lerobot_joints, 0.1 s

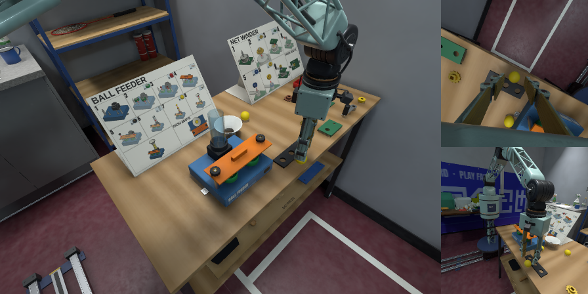R joints 2 70 57 0 53 69, 1057 -31 75, 0 0 -100, -94 -33 0, 60. Torso joints 255. Base. Camera 525 -275 626, 44 57 -70, 74 -67 -8
{"j1.pos": 1.8, "j2.pos": 70.1, "j3.pos": 57.3, "j4.pos": 0.1, "j5.pos": 52.6, "j6.pos": 68.9, "grip.pos": 34, "t1.pos": 255.1, "forward.pos": 0.0, "left.pos": 0.0, "turn_left.pos": 0.0}

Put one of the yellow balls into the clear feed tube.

{"j1.pos": 1.8, "j2.pos": 71.1, "j3.pos": 57.2, "j4.pos": 0.1, "j5.pos": 51.5, "j6.pos": 68.9, "grip.pos": 32, "t1.pos": 255.0, "forward.pos": 0.0, "left.pos": 0.0, "turn_left.pos": 0.0}
